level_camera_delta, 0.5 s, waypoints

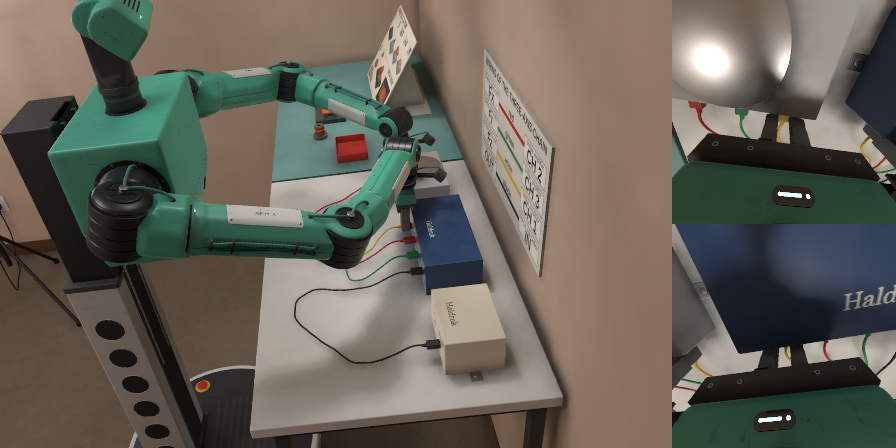R 69 935 1270, -1 100 -2, 4 -2 -100, 16. L 65 934 1420, -1 100 0, 4 0 -100, 16. Base. Camera 983, -7 58 81, 99 12 0

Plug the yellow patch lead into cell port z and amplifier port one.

R500501499500500499520 L499500500500500500520
